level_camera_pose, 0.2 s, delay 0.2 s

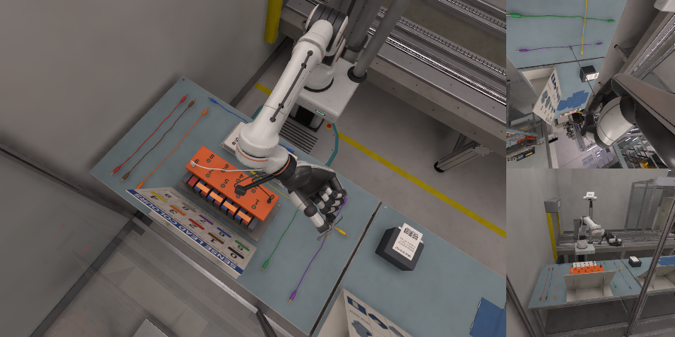R 237 699 103, 56 9 -83, 53 73 44, 0, tips 26 51 155, 26 79 157, 9 63 93, -14 60 84, -30 58 76. Base. Camera 1113, 5 94 35, 100 -5 0
R559675276556509417553573544000t500500500i500500500m500500500r500500500l500500500 B500500500

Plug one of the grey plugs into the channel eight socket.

R562691288556519419559559555000t501506497i501494497m500501497r499501497l499501496
